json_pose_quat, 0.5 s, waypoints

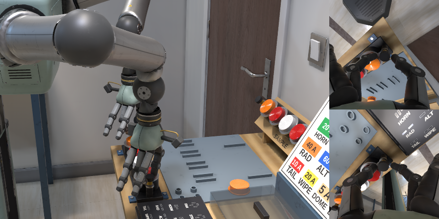R 373 -296 76, 0 0 -100, -58 -82 0, 30, tips 0 -25 145, 23 103 129, 0 23 146, -23 98 133. L 341 6 78, 0 0 -100, 60 80 0, 30, tips 0 25 145, 23 -102 129, 0 -23 147, -23 -103 129. Base. Camera 305 -1280 646, 10 92 -37, 99 -11 1
{"right": {"position": [0.373, -0.296, 0.076], "rotation": [0.000, -0.953, 0.303, 0.002], "gripper": 0.030, "thumb": [0.000, -0.025, 0.145], "index": [0.023, 0.103, 0.129], "middle": [0.000, 0.023, 0.146], "ring": [-0.023, 0.098, 0.133]}, "left": {"position": [0.341, 0.006, 0.078], "rotation": [0.001, -0.316, -0.949, 0.002], "gripper": 0.030, "thumb": [0.000, 0.025, 0.145], "index": [0.023, -0.102, 0.129], "middle": [0.000, -0.023, 0.147], "ring": [-0.023, -0.103, 0.129]}, "base": [0.000, 0.000, 0.000]}

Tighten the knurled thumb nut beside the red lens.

{"right": {"rotation": [0.001, -0.963, -0.269, 0.001], "middle": [0.000, 0.022, 0.147], "ring": [-0.023, 0.102, 0.129]}, "left": {"position": [0.341, 0.007, 0.077], "rotation": [0.002, 0.249, -0.968, 0.000], "middle": [0.000, -0.022, 0.147], "ring": [-0.023, -0.102, 0.129]}}
